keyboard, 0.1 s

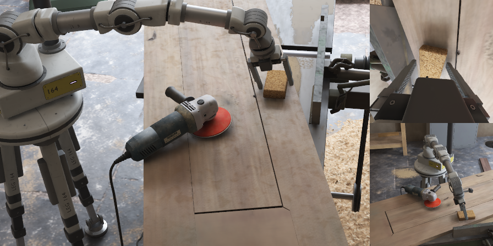R 195 1033 1492, 27 94 21, -95 22 21, 80. Camera 1092, -4 61 79, 100 7 0

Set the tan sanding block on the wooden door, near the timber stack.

-
